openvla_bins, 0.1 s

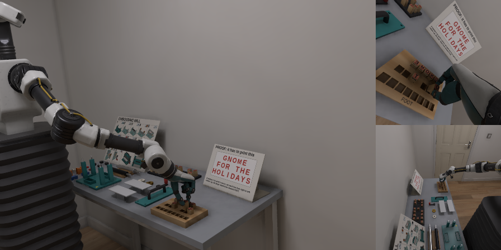R -9 288 1247, 21 98 7, 70 -20 69, 5, tips 16 32 124, 16 60 126, 7 45 63, -10 43 56, -22 42 51. Base. Camera 595, -8 -98 -20

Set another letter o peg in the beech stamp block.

128 129 128 128 128 128 0 128 128 128 128 128 128 128 128 128 128 128 128 128 128 128 128 128 128
